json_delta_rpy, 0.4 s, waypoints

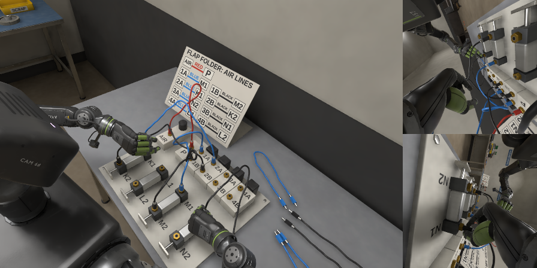R 355 -142 68, 75 40 -53, -45 89 4, 2, tips 16 34 124, 16 57 125, 7 45 63, -10 43 55, -22 42 50. L 395 103 189, 81 -47 -34, 50 86 1, 11, tips 15 -28 124, 15 -66 125, 6 -43 74, -10 -40 66, -21 -39 60. Base. Camera 15 -342 826, 58 40 -71, 61 -79 6

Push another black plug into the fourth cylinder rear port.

{"right": {"position": {"x": 0.4, "y": -0.2, "z": 0.2}, "rotation": {"roll": 0.1, "pitch": -0.1, "yaw": -0.1}, "grip": 0.14, "thumb": {"thumb_x": -0.1, "thumb_y": -7.4, "thumb_z": 0.3}, "index": {"index_x": -0.7, "index_y": 9.6, "index_z": 0.4}, "middle": {"middle_x": 0.0, "middle_y": 0.5, "middle_z": 3.1}, "ring": {"ring_x": 0.0, "ring_y": -2.5, "ring_z": 3.0}, "little": {"little_x": 0.0, "little_y": -1.0, "little_z": 2.0}}, "left": {"position": {"x": 0.1, "y": -0.1, "z": -0.1}, "thumb": {"thumb_x": 0.0, "thumb_y": -0.1, "thumb_z": 0.0}, "index": {"index_x": -0.1, "index_y": 0.2, "index_z": 0.0}, "middle": {"middle_x": -0.1, "middle_y": -0.3, "middle_z": -0.1}, "ring": {"ring_x": 0.0, "ring_y": 0.1, "ring_z": 0.0}, "little": {"little_x": 0.0, "little_y": 0.0, "little_z": 0.1}}}
